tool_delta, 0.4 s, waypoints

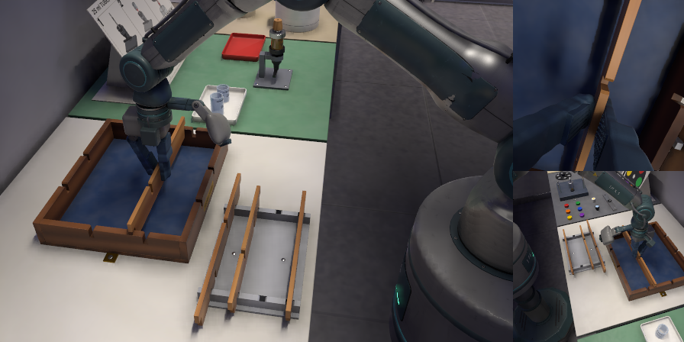R -195 682 845, 0 100 0, 99 -1 -16, 7. Camera 1597, 0 63 78, 100 -1 0

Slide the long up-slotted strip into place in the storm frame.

R502522498501500500494
